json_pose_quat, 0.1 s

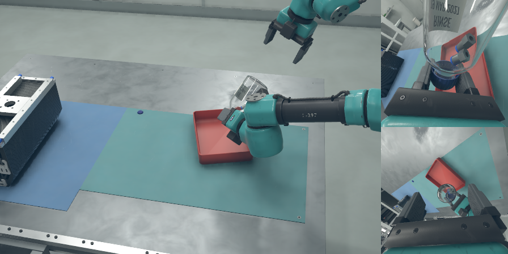R 727 -226 294, 30 -14 -95, -80 51 -32, 88. L 868 -119 123, 45 -83 -33, -70 -10 -70, 46. Camera 862 901 881, 9 -79 -61, -100 -9 -4
{"right": {"position": [0.727, -0.226, 0.294], "rotation": [0.098, -0.477, 0.863, -0.133], "gripper": 0.088}, "left": {"position": [0.868, -0.119, 0.123], "rotation": [0.068, 0.469, -0.668, 0.574], "gripper": 0.046}}

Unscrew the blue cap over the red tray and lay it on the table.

{"right": {"position": [0.746, -0.217, 0.300], "rotation": [0.099, -0.412, 0.901, -0.089]}, "left": {"position": [0.869, -0.131, 0.116], "rotation": [0.165, 0.519, -0.571, 0.615], "gripper": 0.036}}
